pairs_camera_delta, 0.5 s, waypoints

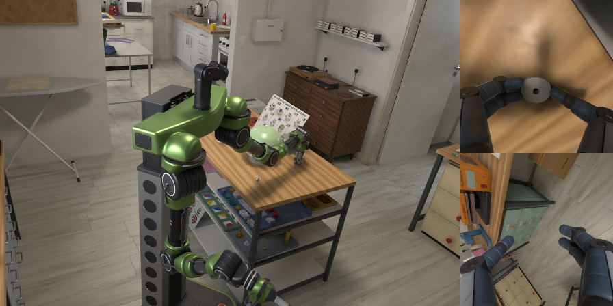R 149 530 1145, 45 89 7, -78 35 52, 72, tips 0 -45 145, 12 44 147, -12 44 147. L 434 57 2314, -8 88 47, 44 -39 81, 37, tips 0 28 129, 12 -26 131, -12 -26 131. Base. Camera 1093, 9 -88 -47

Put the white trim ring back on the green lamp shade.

R: position x=+0 y=+0 z=+0 rotation rx=+0.1 ry=+0.0 rz=-0.1 grip=+1 thumb thumb_x=+0 thumb_y=+0 thumb_z=+0 index index_x=+0 index_y=+0 index_z=+0 middle middle_x=+0 middle_y=+0 middle_z=+0 | L: position x=+2 y=-20 z=-11 rotation rx=-0.1 ry=+0.0 rz=+0.1 grip=-15 thumb thumb_x=+0 thumb_y=-4 thumb_z=+0 index index_x=+0 index_y=+2 index_z=-1 middle middle_x=+0 middle_y=+3 middle_z=-1 | base forward=+0 left=+0 turn_left=+0.0
